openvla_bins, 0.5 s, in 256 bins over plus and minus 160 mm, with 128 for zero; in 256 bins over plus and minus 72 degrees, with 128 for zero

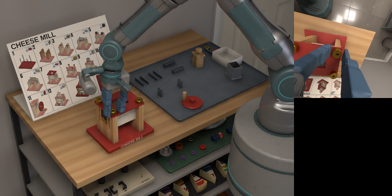R -129 48 1648, -10 83 55, -85 21 -48, 34. Base. Camera 1165, 1 -81 -59

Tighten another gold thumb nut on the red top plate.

135 132 124 128 68 85 96 128 128 128
